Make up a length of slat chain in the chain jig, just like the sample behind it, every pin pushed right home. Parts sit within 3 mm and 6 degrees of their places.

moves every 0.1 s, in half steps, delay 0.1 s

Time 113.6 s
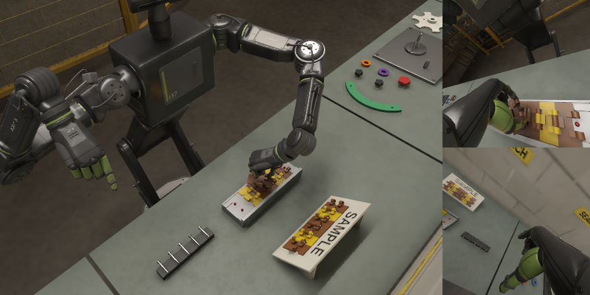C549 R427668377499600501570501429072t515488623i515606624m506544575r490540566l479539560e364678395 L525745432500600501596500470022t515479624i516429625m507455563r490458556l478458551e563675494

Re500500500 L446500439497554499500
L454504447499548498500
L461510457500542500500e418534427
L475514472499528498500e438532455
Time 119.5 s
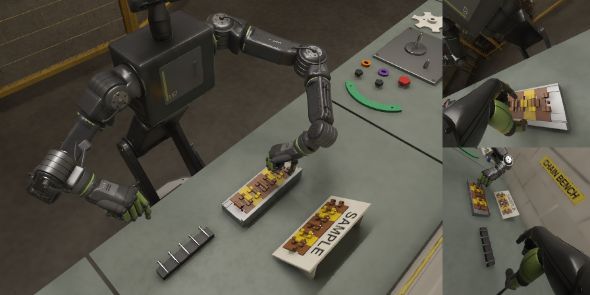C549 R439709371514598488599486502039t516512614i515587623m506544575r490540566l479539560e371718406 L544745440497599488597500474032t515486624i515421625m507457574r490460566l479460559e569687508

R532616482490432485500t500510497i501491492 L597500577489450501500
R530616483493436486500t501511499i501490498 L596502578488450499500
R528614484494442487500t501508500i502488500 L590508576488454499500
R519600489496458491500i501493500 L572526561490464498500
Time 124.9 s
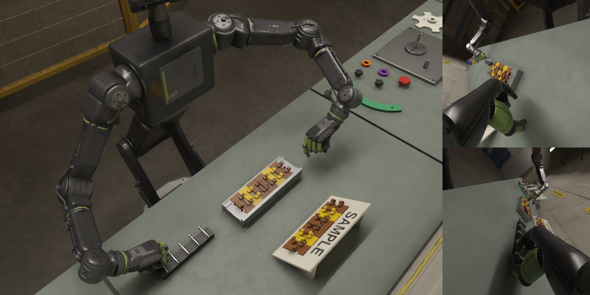C549 R448763366536593499570474566000t518537605i519557607m506544568r490540561l479540555e383733412 L577755465508597476595500532032t515486624i515421625m507457574r490460566l479460559e571689547

Rm500500497r500501497l500501498
Ri501493497m500500497l500501498
hold
Rt501507497m500501498r500501499l500501498
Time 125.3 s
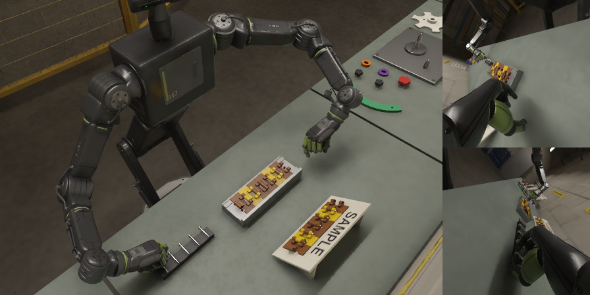C549 R448763366536593499570474566000t518537605i519557607m506544564r490541558l478541552e383733412 L577755465508597476595500532032t515486624i515421625m507457574r490460566l479460559e571689547

R498494501
R498488501
R501478502r500501499
R499474503
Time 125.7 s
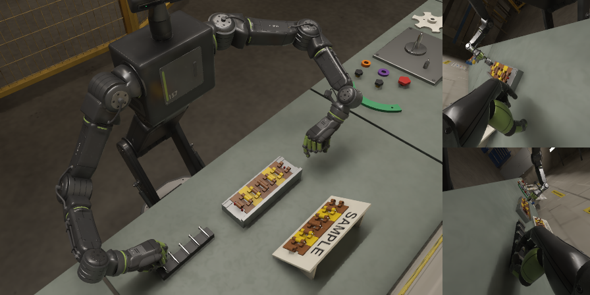C549 R448762366536593499570474566000t518537605i519557608m506545563r490542557l478542551e383733412 L577755465508597476595500532032t515486624i515421625m507457574r490460566l479460559e571689547

R498474501
R498480501
hold
R499496503
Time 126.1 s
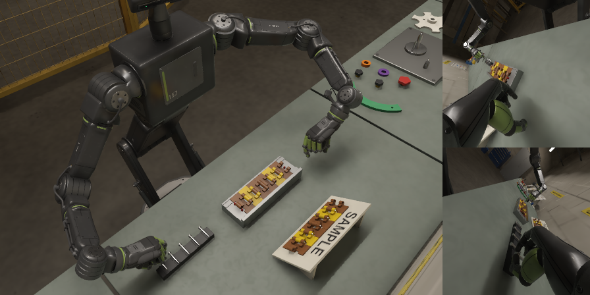C549 R448758366536593499570474566000t518537605i519557608m506545563r490542556l478542551e382731411 L577755465508597476595500532032t515486624i515421625m507457574r490460566l479460559e571689547

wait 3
R503498507
R510496515498500501500
R517496530497500504500
R525496541495500504500
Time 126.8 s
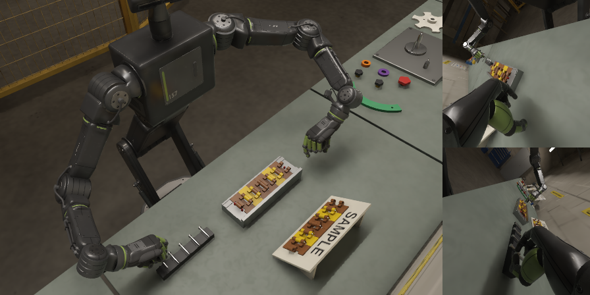C549 R450757368536593498570475566000t518537605i519557608m506545563r490542556l478542551e382732411 L577755465508597476595500532032t515486624i515421625m507457574r490460566l479460559e571689547

R536492556494500505500e506518522
R545492569495500507500
R552492579493500508500
R556492584494498510500
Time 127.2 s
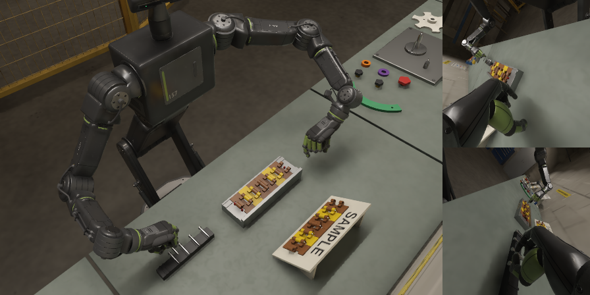C549 R457756379531595495571480567000t518537605i519557608m506545563r490542556l478542551e382735416 L577755465508597476595500532032t515486624i515421625m507457574r490460566l479460559e571689547

R557490586494498510500
R558490587493500508500e528520513
R558492587493500508500e537522511
R557492586493500508500e546522507
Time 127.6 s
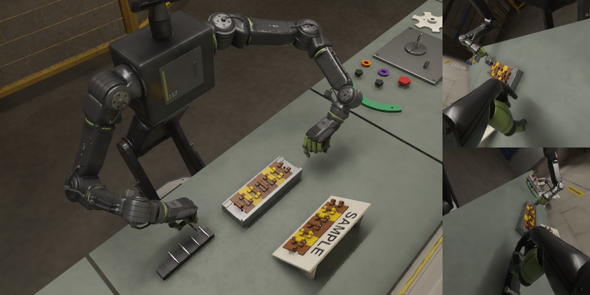C549 R470755397524597490572490569000t518537605i519557607m506545563r490542556l478542551e386739419 L577755465508597476595500532032t515486624i515421625m507457574r490460566l479460559e571689547

R559492585495500507500e555522504
R560494582496500506500e563522507
R563496580495500504500e571522510
R562498572496500502500e571520514
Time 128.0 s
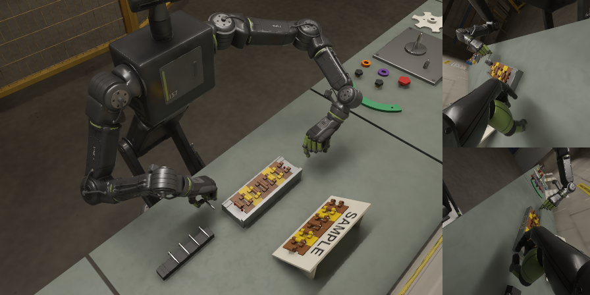C549 R483754415517597485572497569000t518537605i519557607m506545563r490542556l478542551e398744420 L577755465508597476595500532032t515486624i515421625m507457574r490460566l479460559e571689547

R539498543e545512511
R510498515500498500500
hold
hold
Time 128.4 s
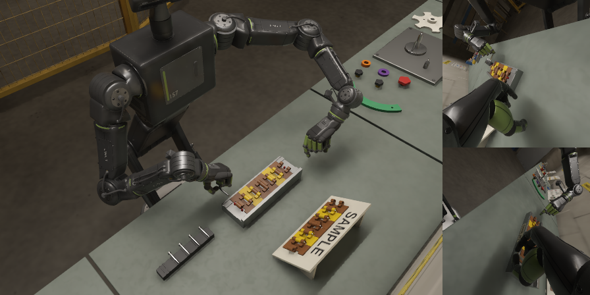C549 R492754425516597483572500569000t518537605i519557608m506545563r490542556l478542551e408747422 L578755465508597476595500532032t515486624i515421625m507457574r490460566l479460559e571689547

R497498499
hold
Re494492487
Re482478462
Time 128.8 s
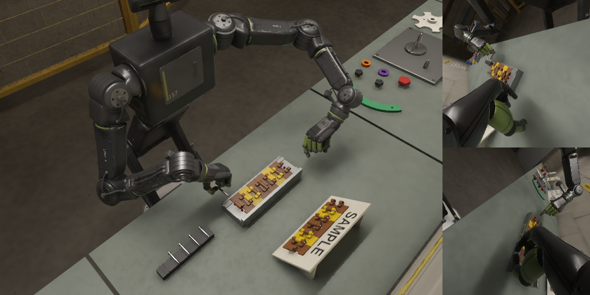C549 R492754425516597484572500570000t518537605i519557607m506545563r490542556l478542551e408746422 L578755465508597476595500532032t515486624i515421625m507457574r490460566l479460559e571689547

Re475466443
Re475458439
Re477456442
Re481456447
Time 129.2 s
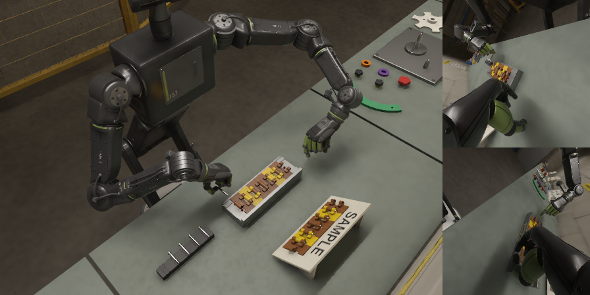C549 R492754425516597483572500570000t518537605i519557608m506545563r490542556l478542551e403740412 L578755465508597476595500532032t515486624i515421625m507457574r490460566l479460559e571689547

Re488470466
hold
hold
R530502530 L498498501
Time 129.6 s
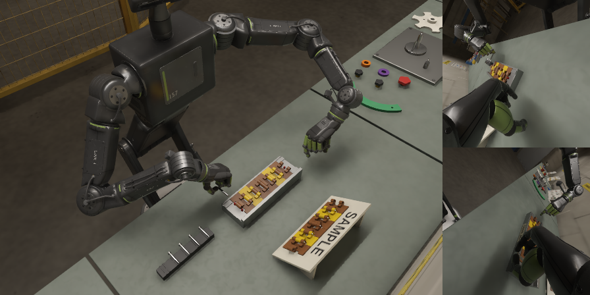C549 R492754425516597484572500570000t518537605i519557608m506545563r490542556l478542551e400734404 L578755465508597476595500532032t515486624i515421625m507457574r490460566l479460559e571689547

R562502559
R575502572
R574502571
R573502569
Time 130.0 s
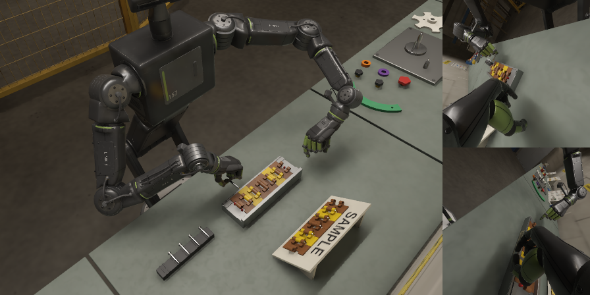C549 R502755435516597484572500570000t518537605i519557607m506545563r490542556l478542551e414738408 L578755465508597476595500532032t515486624i515421625m507457574r490460566l479460559e571689547

R571502568
R566502563
R560502560
R550502549
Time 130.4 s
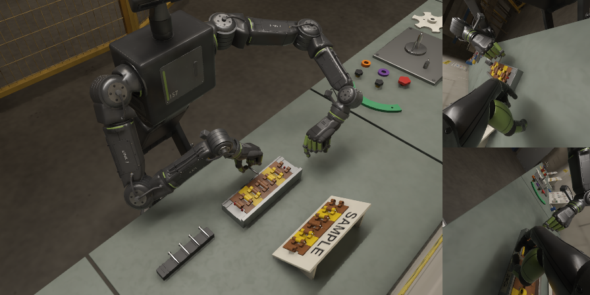C549 R519756449516597484572500570000t518537605i519557608m506545563r490542556l478542551e433741416 L578755465508597476595500532032t515486624i515421625m507457574r490460566l479460559e571689547

R538500537
R523500524e527502524
R513498514
R503498507
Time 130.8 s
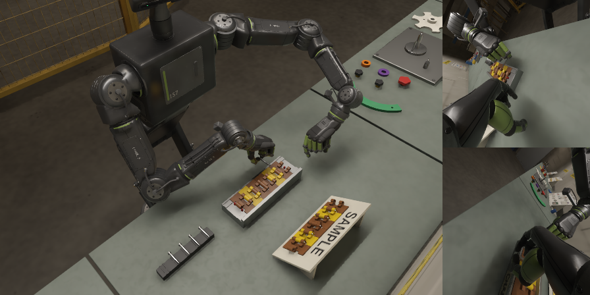C549 R528757458516597484572500570000t518537605i519557608m506545563r490542556l478542551e443741422 L578755465508597476595500532032t515486624i515421625m507457574r490460566l479460559e571689547

hold
hold
R497498499
hold
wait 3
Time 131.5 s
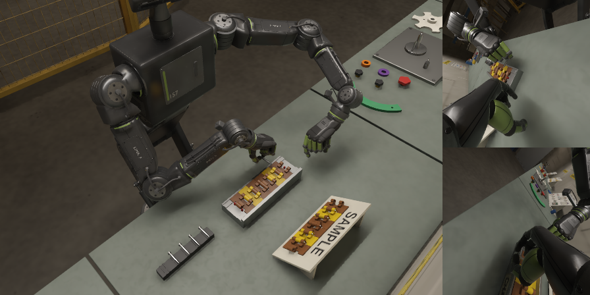C549 R529757458516597484572500570000t518537605i519557608m506545563r490542556l478542551e443741423 L578755465508597476595500532032t515486624i515421625m507457574r490460566l479460559e571689547

R497498499
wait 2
R496498500e503492488
Re506476462
Re510464446
Re512458443
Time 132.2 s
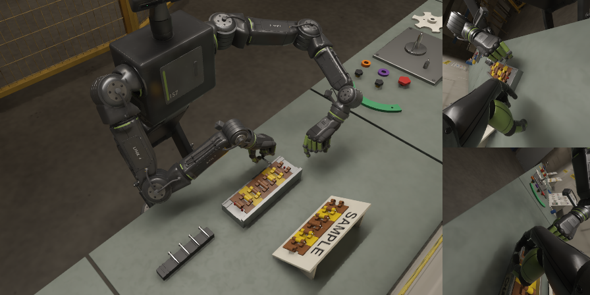C549 R529757458516597484572500570000t518537605i519557608m506545563r490542556l478542551e444739419 L578755465508597476595500532032t515486624i515421625m507457574r490460566l479460559e571689547

R497498499e514456446
R497498499500500500500e511466463
Re506482484
hold
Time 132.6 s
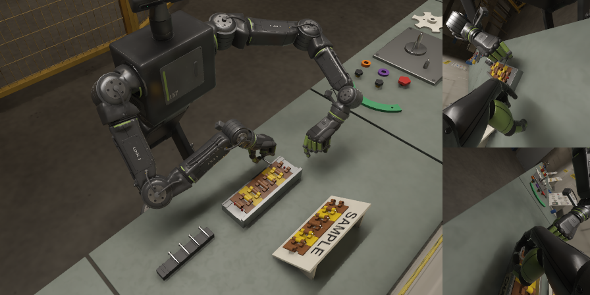C549 R529757458516597483572500570000t518537605i519557608m506545563r490542556l478542551e446731408 L578755465508597476595500532032t515486624i515421625m507457574r490460566l479460559e571689547

hold
hold
R497502499503502501500
R498506496
R498508496504502503500
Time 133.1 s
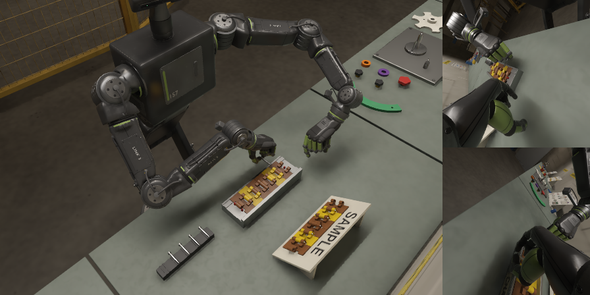C549 R529757458515598484572500569000t518537605i519557608m506545563r490542556l478542551e445731408 L578755465508597476595500532032t515486624i515421625m507457574r490460566l479460559e571689547

R496508497
R498504496501502502500
R500500496
R502496495
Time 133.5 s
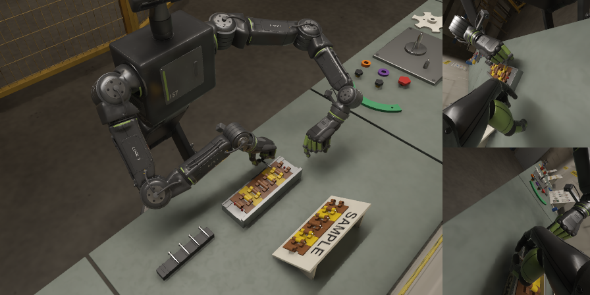C549 R529759457513598485573500568000t518537605i519557608m506545563r490542556l478542551e445731408 L578755465508597476595500532032t515486624i515421625m507457574r490460566l479460559e571689547

R504496494
R504498494
R505498493
R506498490
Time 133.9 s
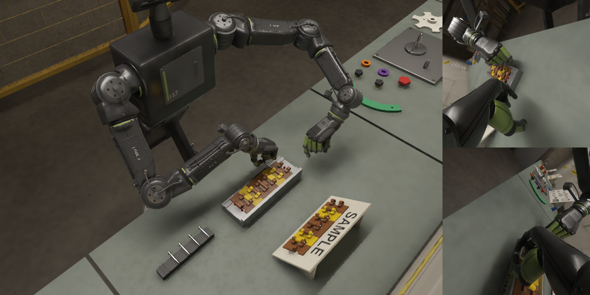C549 R530759456513598485573500568000t518537605i519557608m506545563r490542556l478542551e445731408 L578755465508597476595500532032t515486624i515421625m507457574r490460566l479460559e571689547

R507498488
R511496486
R514496482
R514498482
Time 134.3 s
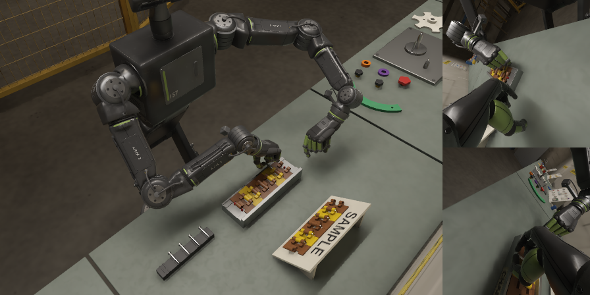C549 R533759453513598485573500568000t518537605i519557608m506545563r490542556l478542551e446730407 L578755465508597476595500532032t515486624i515421625m507457574r490460566l479460559e571689547

R513498485t500505497i501495497
R508496489t500502499i500498499
Rt500499500i500501500
Rt500497500i499503500
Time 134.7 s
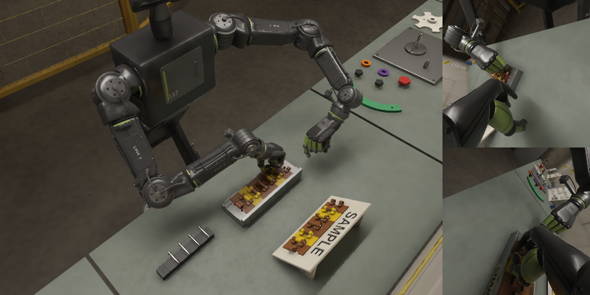C549 R535759450513598485573500568000t518537605i518557608m506545563r490542556l478542551e448728406 L578755465508597476595500532032t515486624i515421625m507457574r490460566l479460559e571689547

Rt500496501i499504500
Rm500499504r500498502l500499501
Ri500502500m500500506r500498506l501498505
Rt500499500i500501500m500500506l500498504
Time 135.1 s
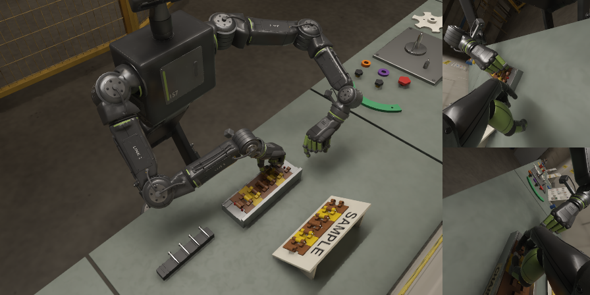C549 R535759450513598485573500568004t518533606i518561608m506544565r490541557l478541551e448728406 L578755465508597476595500532032t515486624i515421625m507457574r490460566l479460559e571689547

R496498502t500499500i500501500m500500506l501498506
R489500510496504495500m500499505r500500502
R484498517489508492500t500504500i500496500m500500504r500500504l501499504
R486498516489508492500t500503499i500497499l500500502
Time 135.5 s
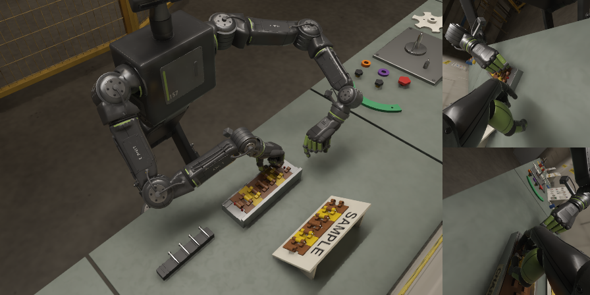C549 R534759451515597483575500567005t518532606i518562608m506543573r490540563l479539558e447729407 L578755465508597476595500532032t515486624i515421625m507457574r490460566l479460559e571689547

R491498509492506493500t500504500i501496500
R501500497496504495500i501495500
R506500490
R510498488t500501500i500495500
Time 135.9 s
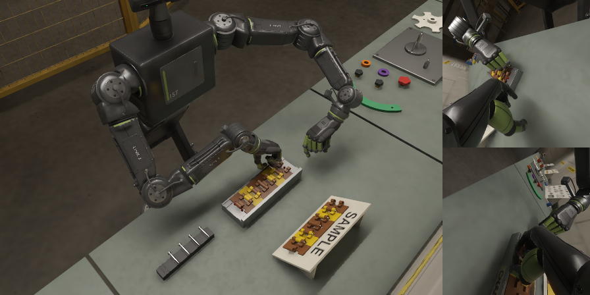C549 R534759452518596477577501563000t518537606i519556608m506544574r490540566l479539559e446731408 L578755465508597476595500532032t515486624i515421625m507457574r490460566l479460559e571689547

R510498488t500502500i500495500
R508498489t500502500
R505498491t500504500
Rt500504500
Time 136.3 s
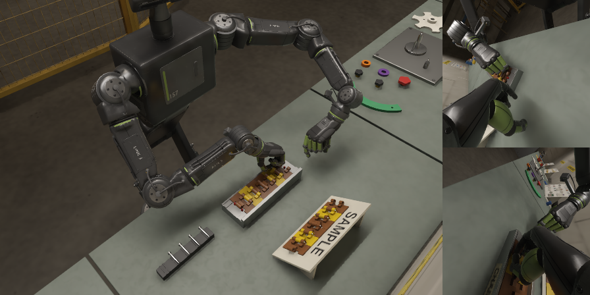C549 R536759450518596477577501563000t518538607i519552608m507544574r490540566l479539559e447730408 L578755465508597476595500532032t515486624i515421625m507457574r490460566l479460559e571689547

Rt500502500
R494494505t500502498i501496498
R486488509t500504497i501495497m500500497r500500497l501500497
R481476507
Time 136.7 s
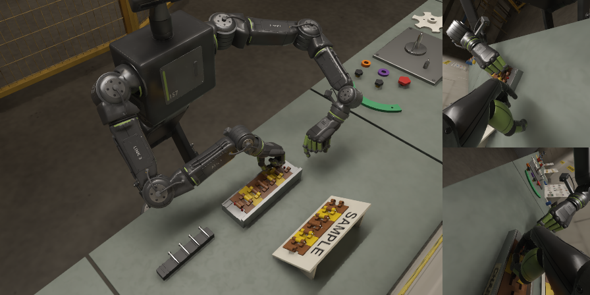C549 R536759450518596477577501563000t518540607i519551608m507544574r490540566l479539559e447730407 L578755465508597476595500532032t515486624i515421625m507457574r490460566l479460559e571689547

R472468493501500497500t500503498i500497498m500500497r500500497
R451476464503498496500t501505498i501495497m500500497r500500497l500500497
R430494434505498496500t501505497l500500498
R416502414506498495500t501503498i501497498m500500499r499500500l500500499
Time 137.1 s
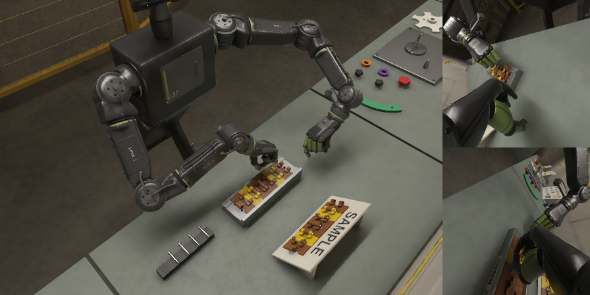C549 R528754446520596478577498564000t517540606i519551608m507544569r490540561l479539555e442729404 L578755465508597476595500532032t515486624i515421625m507457574r490460566l479460559e571689547

R407504409507496497500t500499499i500503499m500500502r500500502l500500503
R406502408506496495500t500497500i499507500m499501503
R406502408506498495500t500496500i499507500m499500505r500500502l500500503
R406504408506498495500t500496501r500500502
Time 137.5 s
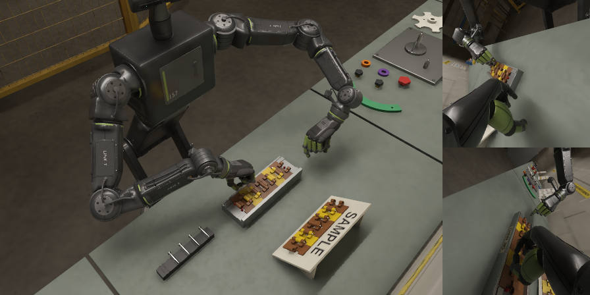C549 R509755426525595484575492565000t518538606i519555607m506545571r490540563l479539557e414724393 L577755465508597476595500532032t515486624i515421625m507457574r490460566l479460559e571689547

R407504405506498495500i499503500m500500501r500500502l500500502
R407502405508498494500t500498500m500499500r500500502
R407504405509496496500t500498500i500502500
R406504408507496497500
